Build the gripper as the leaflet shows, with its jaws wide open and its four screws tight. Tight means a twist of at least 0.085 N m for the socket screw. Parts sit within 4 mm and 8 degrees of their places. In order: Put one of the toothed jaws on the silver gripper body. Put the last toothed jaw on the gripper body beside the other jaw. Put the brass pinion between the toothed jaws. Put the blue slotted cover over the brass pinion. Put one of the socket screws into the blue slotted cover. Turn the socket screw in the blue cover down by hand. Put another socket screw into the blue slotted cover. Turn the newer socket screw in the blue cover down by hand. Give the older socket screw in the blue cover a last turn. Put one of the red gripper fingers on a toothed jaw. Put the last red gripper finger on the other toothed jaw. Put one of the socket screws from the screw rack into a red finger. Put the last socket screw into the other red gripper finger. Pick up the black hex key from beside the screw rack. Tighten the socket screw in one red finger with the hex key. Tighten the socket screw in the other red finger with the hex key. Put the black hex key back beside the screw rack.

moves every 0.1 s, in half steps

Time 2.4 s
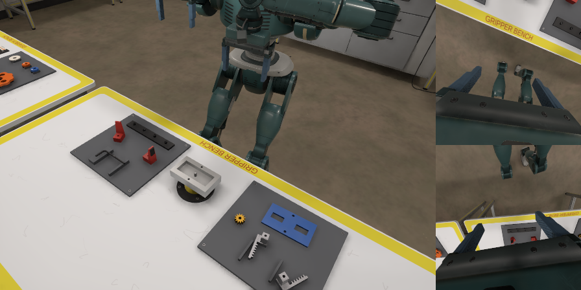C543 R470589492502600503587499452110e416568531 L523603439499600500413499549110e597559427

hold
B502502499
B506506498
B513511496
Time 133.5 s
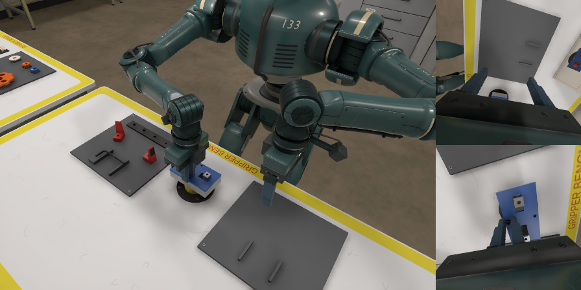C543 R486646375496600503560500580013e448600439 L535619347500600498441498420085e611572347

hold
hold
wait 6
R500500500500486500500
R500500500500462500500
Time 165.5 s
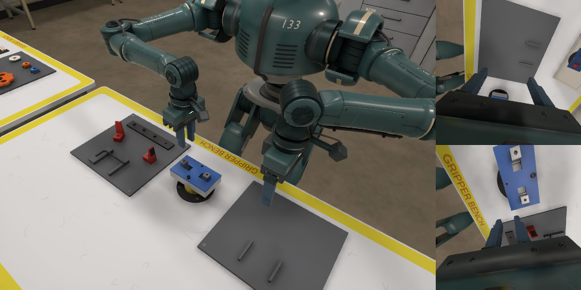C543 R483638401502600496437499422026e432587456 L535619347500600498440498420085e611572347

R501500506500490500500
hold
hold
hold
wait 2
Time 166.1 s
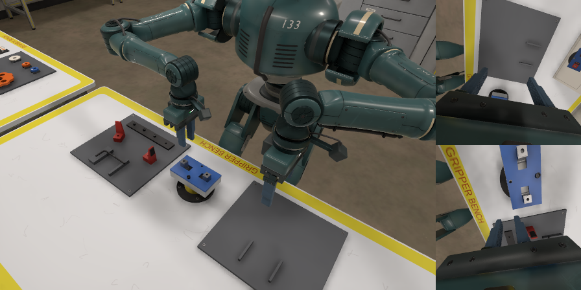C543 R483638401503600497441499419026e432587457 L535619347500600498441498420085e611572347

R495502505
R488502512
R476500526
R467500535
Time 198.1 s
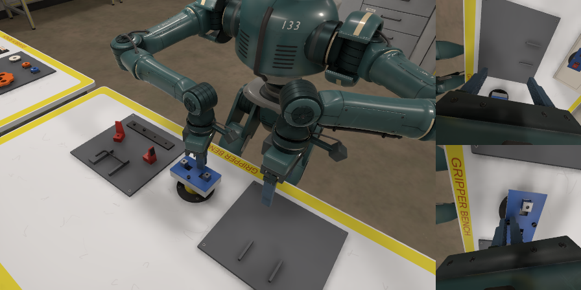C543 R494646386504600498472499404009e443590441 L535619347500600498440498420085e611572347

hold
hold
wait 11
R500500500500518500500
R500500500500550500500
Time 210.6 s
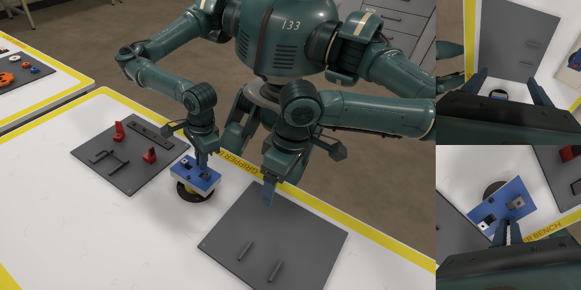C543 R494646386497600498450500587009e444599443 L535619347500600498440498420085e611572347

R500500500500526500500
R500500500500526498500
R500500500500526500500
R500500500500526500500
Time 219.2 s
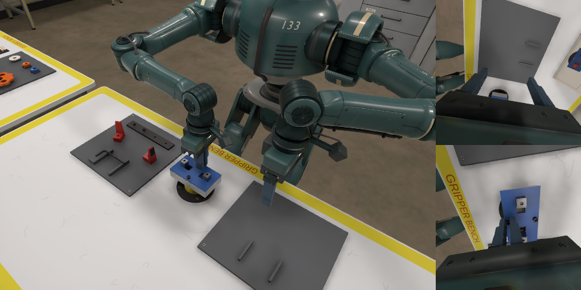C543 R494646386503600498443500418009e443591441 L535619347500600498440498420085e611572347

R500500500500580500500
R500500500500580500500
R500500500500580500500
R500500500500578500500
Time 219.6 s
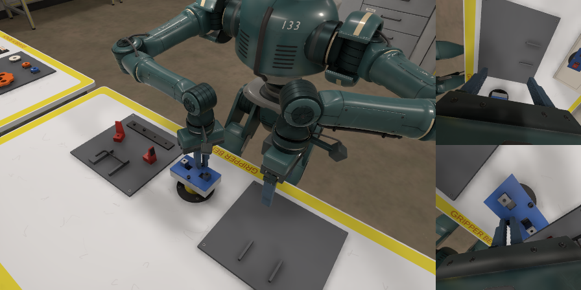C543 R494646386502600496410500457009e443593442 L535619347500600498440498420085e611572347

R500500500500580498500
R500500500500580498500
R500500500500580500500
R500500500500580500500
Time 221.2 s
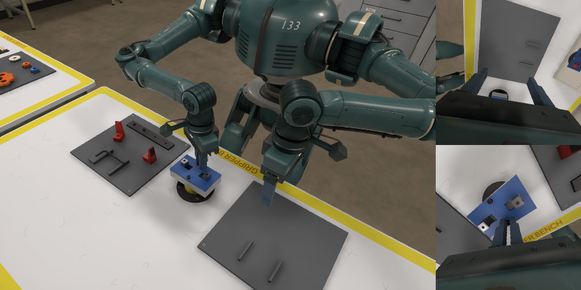C543 R494646386497600498458501591009e444599443 L535619347500600498440498420085e611572347

R500500500500578500500
R500500500500580500500
R500500500500580500500
R500500500500562498500
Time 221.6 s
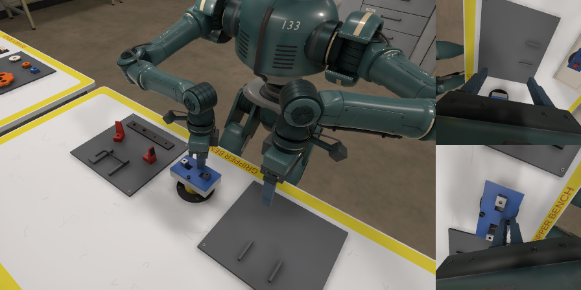C543 R494646386496600500516501599009e445602443 L535619347500600498441498420085e611572347

R500500500500530498500
hold
hold
R500500500500500500508
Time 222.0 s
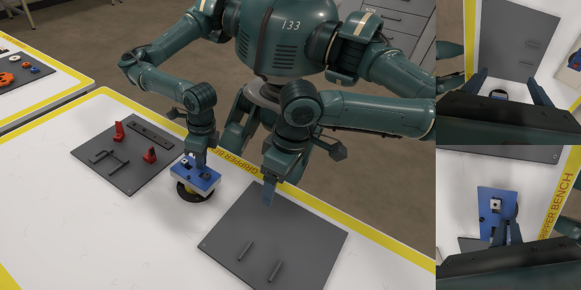C543 R494646386497600500529501596009e445603443 L535619347500600498440498420085e611572347

hold
hold
hold
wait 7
R500500500500486500500
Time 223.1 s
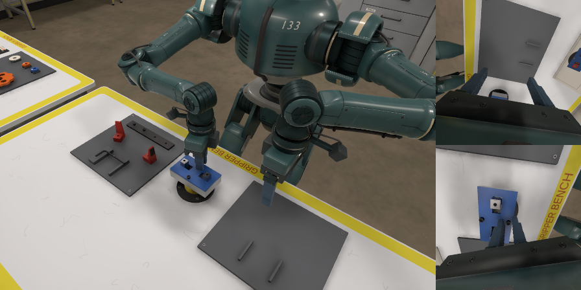C543 R494646386497600500529501596017e445603443 L535619347500600498440498420085e611572347

R500500500500462500500
R500500500500444500500
R500500500500438500500
R500500500500438500500
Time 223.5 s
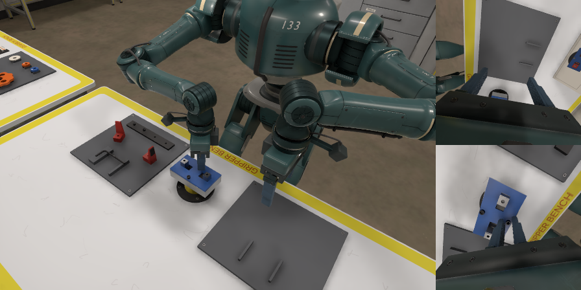C543 R494646387497600499493501600017e445601443 L535619347500600498440498420085e611572347

R500500498500438500500
R500500500500438500500
R500500500500438500500
R500500500498438500500
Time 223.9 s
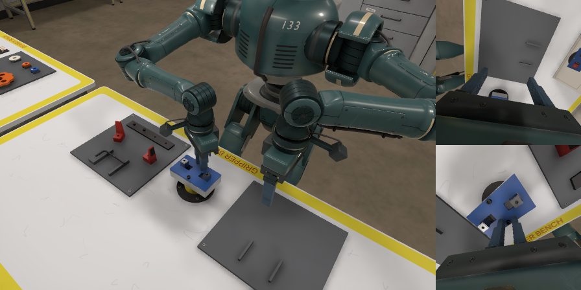C543 R494646387498600498449500586017e444599443 L535619347500600498440498420085e611572347

R500500500498438500500
R500500500500438500500
R500500500500438502500
R500500500500438502500
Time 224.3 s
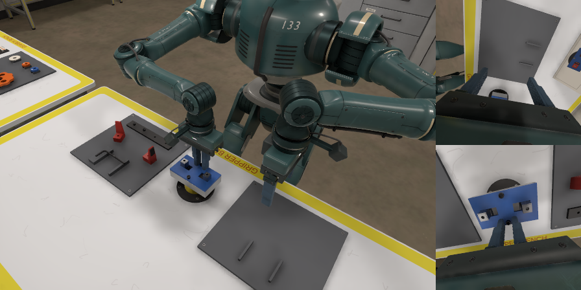C543 R494646387498600497416501554017e444597443 L535619347500600498440498420085e611572347

R500500500500438500500
R500500500500438500500
R500500500500438500500
R500500500500438500500
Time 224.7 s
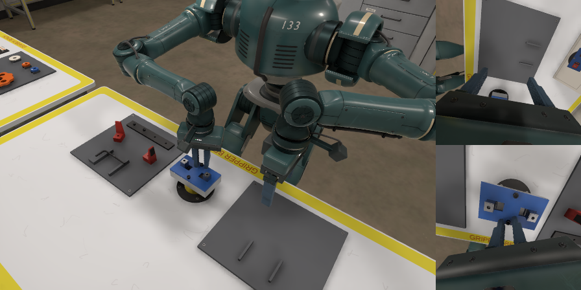C543 R494646387500600496401500510017e443595442 L535619347500600498440498420085e611572347

R500500500500438500500
R500500500500438500500
R500500500500438500500
R500500500500440500500
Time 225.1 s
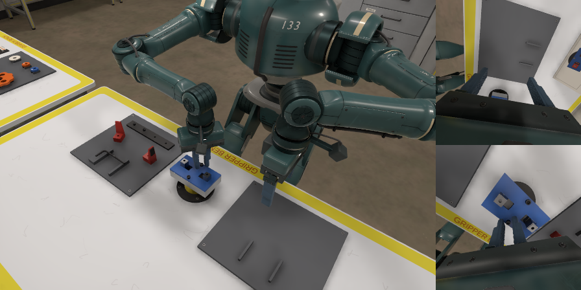C543 R494646387501600496405500470017e443593442 L535619347500600498440498420085e611572347

R500500500500438500500
R500500500500438500500
R500500500500438500500
R500500500500438500500
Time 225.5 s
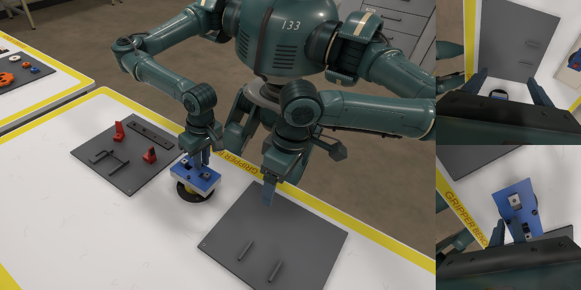C543 R494646387503600497428500430017e443592441 L535619347500600498440498420085e611572347

R500500500500438500500
R500500500500438500500
R500500500500452500500
R500500500500478500500
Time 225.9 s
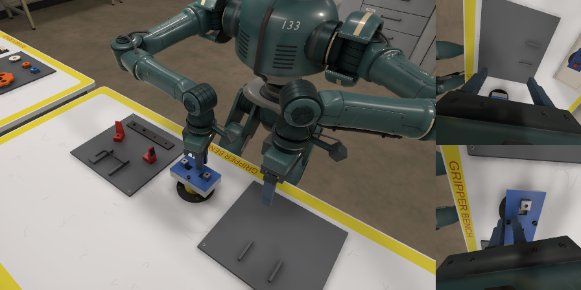C543 R494646387503600499469500405017e443591441 L535619347500600498440498420085e611572347

hold
R500500500500500500500
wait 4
R500500500500500500496
hold
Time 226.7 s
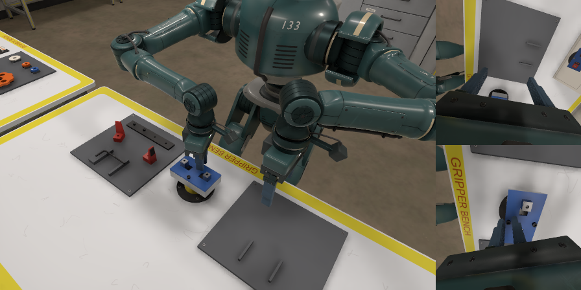C543 R494646387503600499471500404016e443591441 L535619347500600498440498420085e611572347

R500500500500500500496
R500500500500500500497
hold
R500500500500500500497
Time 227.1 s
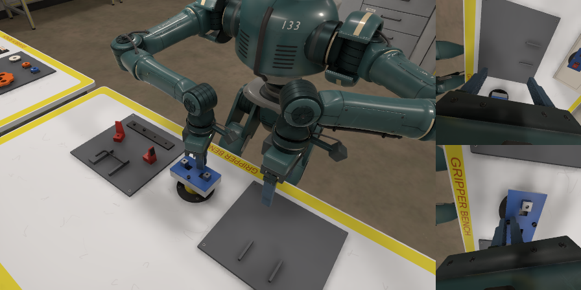C543 R494646386503600499471500404009e443591441 L535619347500600498441498420085e611572347

hold
hold
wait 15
R500500500500518500500
R500500500500550500500
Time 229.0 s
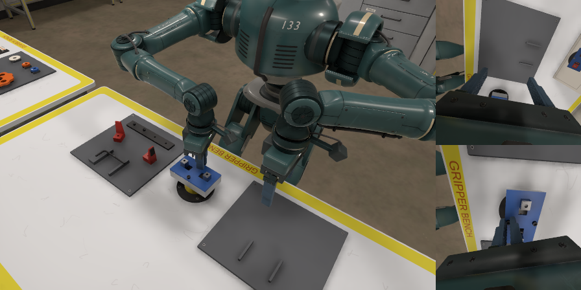C543 R494646386503600499466500406009e443591441 L535619347500600498440498420085e611572347

R500500500500572500500
R500500500500578500500
R500500500500578500500
R500500500500582498500
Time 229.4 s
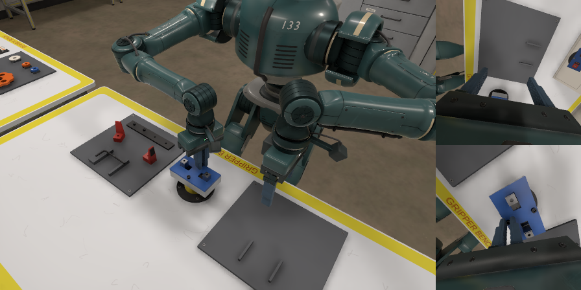C543 R494646387502600497417500444009e443592442 L535619347500600498440498420085e611572347

R500500500500582498500
R500500500500580500500
R500500500500578500500
R500500500500580500500
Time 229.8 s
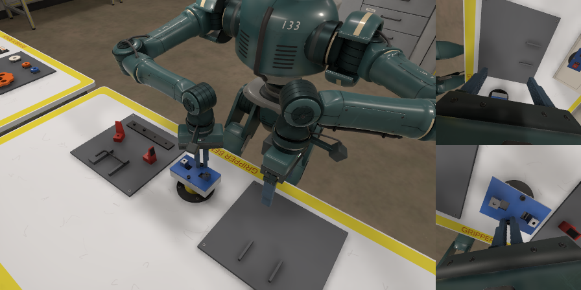C543 R494646387501600496400500493009e443595442 L535619347500600498440498420085e611572347

R500500500500580500500
R500500500502580500500
R500500500502580498500
R500500500500582500500
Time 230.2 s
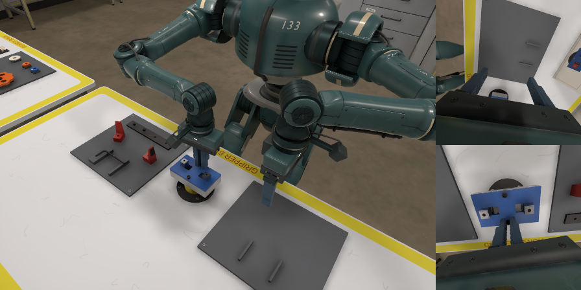C543 R494646386499600497418501557009e443597442 L535619347500600498440498420085e611572347

R500500500500580500500
R500500500500568500500
R500500500500548500500
R500500500500532500500
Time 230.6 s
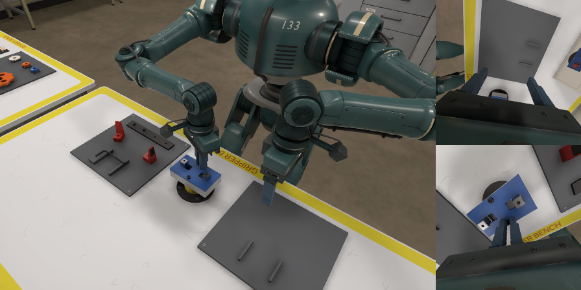C543 R494646386497600498450501587009e444599443 L535619347500600498441498420085e611572347

R500500500500526500500
R500500500500526500500
R500500500500526500500
R500500500500526500500
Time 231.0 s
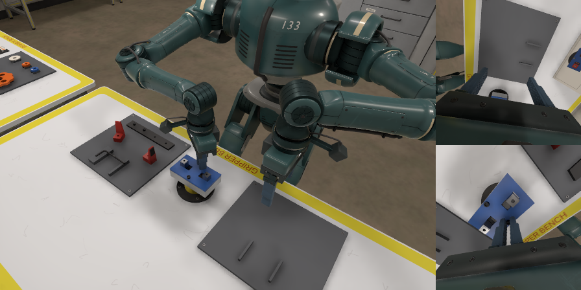C543 R494646386497600498468501595009e444600443 L535619347500600498440498420085e611572347

R500500500500526500500
R500500500500526498500
R500500500500538498500
R500500500500560500500
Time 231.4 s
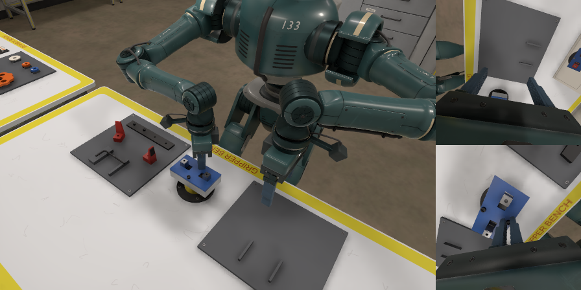C543 R494646386497600499488501599009e444601443 L535619347500600498440498420085e611572347

R500500500500574500500
R500500500500562500500
R500500500500532500500
hold
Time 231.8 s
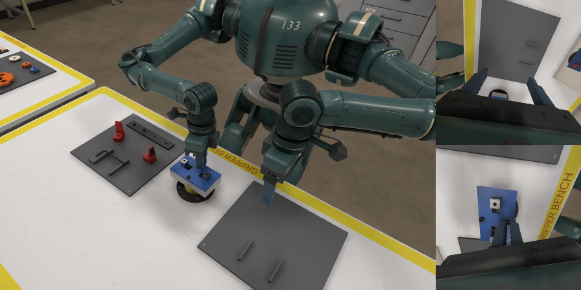C543 R494646386497600500529501596009e445603443 L535619347500600498440498420085e611572347

hold
R500500500500500500508
hold
hold
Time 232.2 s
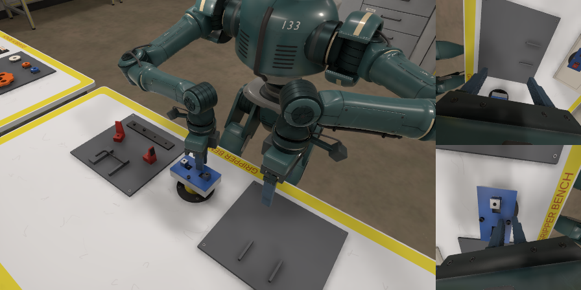C543 R494646386497600500529501596017e445603443 L535619347500600498440498420085e611572347

hold
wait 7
R500500500500486500500
R500500500500462500500
R500500500500444500500
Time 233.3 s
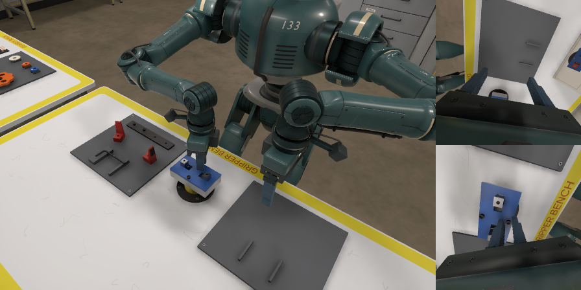C543 R494646386497600499511501599017e445602443 L535619347500600498440498420085e611572347

R500500500500438500500
R500500500500438500500
R500500500500438500500
R500500500500438500500
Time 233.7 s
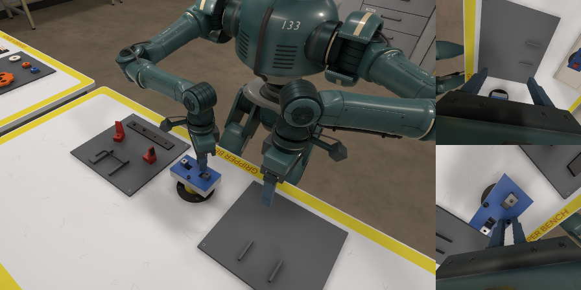C543 R494646386497600498465501594017e444600443 L535619347500600498440498420085e611572347

R500500500500438500500
R500500498498438500500
R500500498498438500500
R500500500500438502500
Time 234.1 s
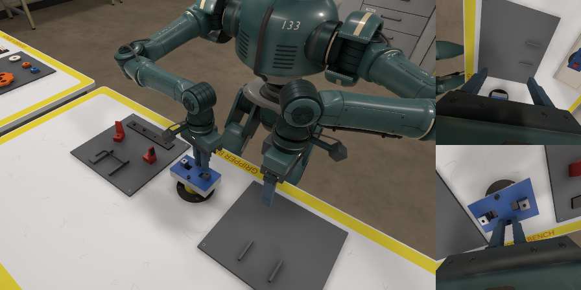C543 R494646386498600496427501568017e444598443 L535619347500600498440498420085e611572347

R498500502500438502500
R500500500500438500500
R500500500500438500500
R500500500500438500500
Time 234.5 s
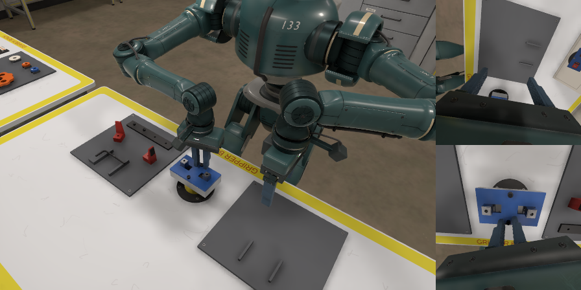C543 R494646386499600496406501534017e443596442 L535619347500600498440498420085e611572347

R500500500500438500500
R500500500500438500500
R500500500500438500500
R500500500500438500500
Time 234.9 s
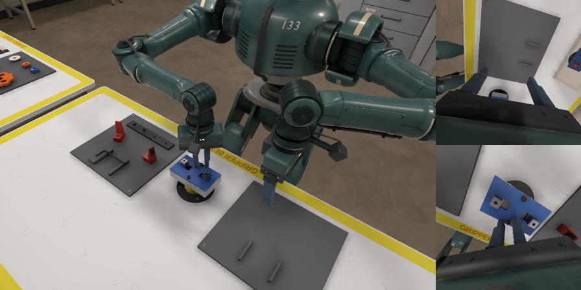C543 R494646386501600496402501482017e443594442 L535619347500600498440498420085e611572347

R500500500500438500500
R500500500500438500500
R500500500500438500500
R500500500500438500500
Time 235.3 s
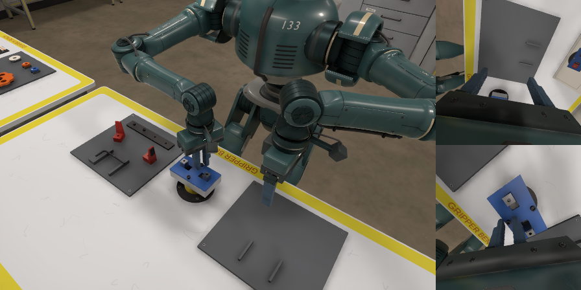C543 R494646387503600497417501444017e443593442 L535619347500600498440498420085e611572347

R500500500500438500500
R500500500500438500500
R500500500500438500500
R500500500500438500500
